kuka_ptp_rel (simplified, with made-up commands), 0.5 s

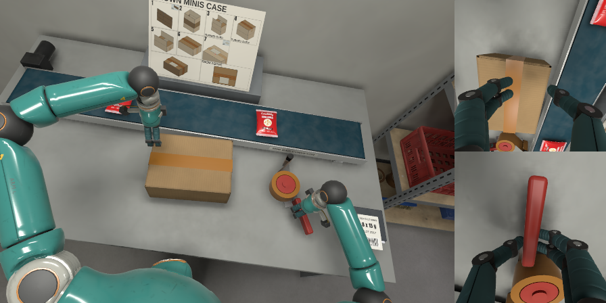R joints 52 66 -22 103 72 -99 -93, 490 -337 818, 4 4 -100, -64 77 0, 16, tips 0 -17 145, 12 18 146, -12 14 146. L joints 121 70 -85 95 -73 90 69, 527 215 999, 1 0 -100, 95 32 0, 56, tips 0 37 146, 12 -36 146, -12 -36 147. Torso joints 416. Base. Camera 139 -43 1745, 47 3 -88, 27 -96 11

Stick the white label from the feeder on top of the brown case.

R: PTP_REL {A1 -0.23, A2 0.05, A3 0.18, A4 -0.11, A5 0.26, A6 0.37, A7 -0.66}
R: GRIP(26.9)
R: SET_thumb({thumb_x 0.0, thumb_y -27.1, thumb_z 9.7})
R: SET_index({index_x 0.0, index_y 25.7, index_z 9.3})
R: SET_middle({middle_x 0.0, middle_y 20.3, middle_z 5.2})
L: GRIP(55.7)
